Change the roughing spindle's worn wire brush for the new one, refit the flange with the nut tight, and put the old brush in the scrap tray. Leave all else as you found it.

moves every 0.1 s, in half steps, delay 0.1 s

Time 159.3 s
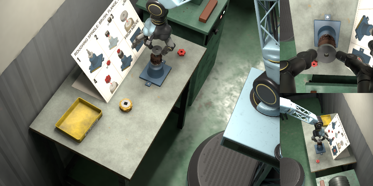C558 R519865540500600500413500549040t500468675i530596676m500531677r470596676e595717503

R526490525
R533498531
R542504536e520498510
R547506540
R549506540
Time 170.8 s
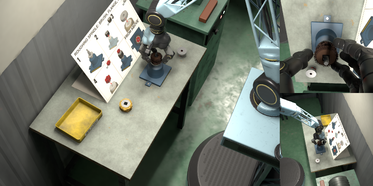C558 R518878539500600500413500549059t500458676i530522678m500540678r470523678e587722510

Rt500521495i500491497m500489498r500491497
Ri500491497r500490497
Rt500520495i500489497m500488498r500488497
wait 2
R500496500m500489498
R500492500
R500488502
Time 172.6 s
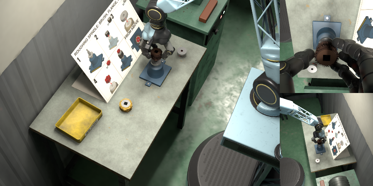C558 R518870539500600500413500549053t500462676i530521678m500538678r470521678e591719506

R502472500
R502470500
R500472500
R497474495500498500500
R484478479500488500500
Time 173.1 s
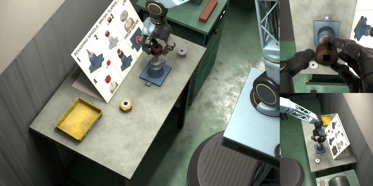C558 R517863539500600500413500548053t500462676i530521678m500538678r470521678e595717502

R469482459500478500500
R461492448500472500500
R463498446500470500500e487506504
R463502446500470500500
R463502448498472500500
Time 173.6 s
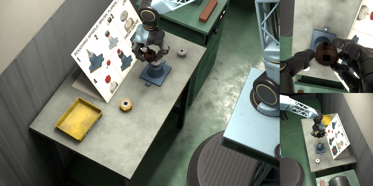C558 R509860527500600501404500528052t500462676i530521678m500538678r470521678e594717500

R461500446498472500500
R461500448500470500500
R456504445500468502500
R452508444500466502500
R450508444500466500500
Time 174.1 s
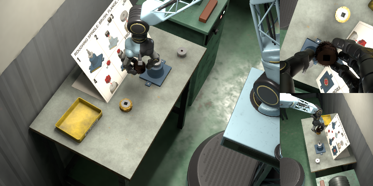C558 R498861512500600500400500499052t500462676i530521678m500538678r470521678e588719501

R448506443500466500500
R448506441498466502500
R448506441498464502500
R450506444500466500500
R448506443500466500500
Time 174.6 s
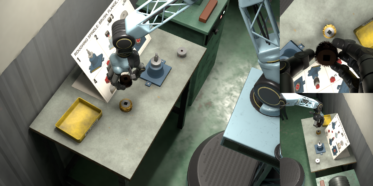C558 R484863497500600500406500467052t500462676i530521678m500538678r470521678e577724503

R448508441500466502500
R449510446500466502500
R445514455500468502500e449534513
R439520466500472502500
R435524475500474502500
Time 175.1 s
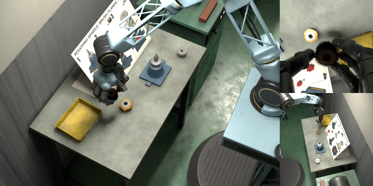C558 R469867483500600500420500439052t500462676i530521678m500538678r470521678e564731504

R436522474500474502500
R438522472500474500500
R438522474500474500500
R434524471500474502500
R434524473500476502500
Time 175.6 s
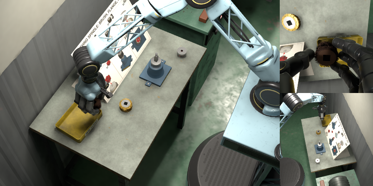C558 R451873476501600500438500422052t500462676i530521678m500538678r470521678e547744506

R446530484500484502500
R456538496
R461540501
R463538501
R475536501
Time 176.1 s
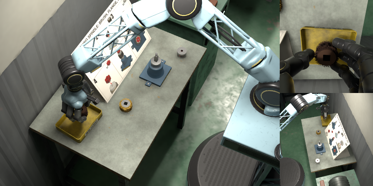C558 R438883473500600500446500416052t500462676i530521678m500538678r470521678e535757505

R489532504
R498532502
R498528500
R498518500
hold
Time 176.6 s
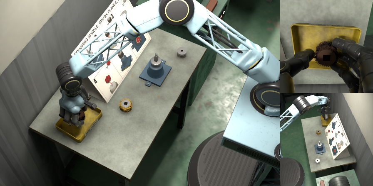C558 R435892473500600500446500416052t500462676i530521678m500538678r470521678e530763505

hold
hold
R500508500
R502518500
R502524500
R502522502e489516504
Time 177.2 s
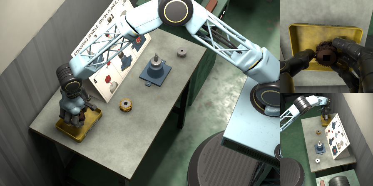C558 R435894473500600500446499416052t500462676i530521678m500538678r470521678e529764505

R502524502e491516504
R502524502e491514502
R502518500e494510501
R500510500e496504499
R500506500r500489496e496504499
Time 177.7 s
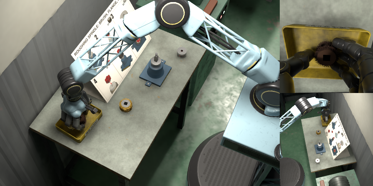C558 R435901474500600500446500416052t500462676i530521678m500538678r470521678e527768506

R500504500e496504499
R502506500e496504499
R500506500e496504499
R500504498e496504499
hold
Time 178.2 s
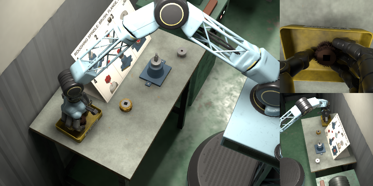C558 R435902473500600500445500416052t500462676i530521678m500537678r470521678e526769506

hold
R500504500t500515497i500493498m500492499r500492497
Rt500505499i500497499m500497499r500497499
Rt500499500i500501500m500501500r500501500
hold
Ri500501500m500501500r500501500
Rt500499500i500501500m500501500r500501500
Rt500498500i500503500m500503500r500503500
Rt500493500i500510500m500506500r500510500
Rt500489500i500517500m500509500r500516500
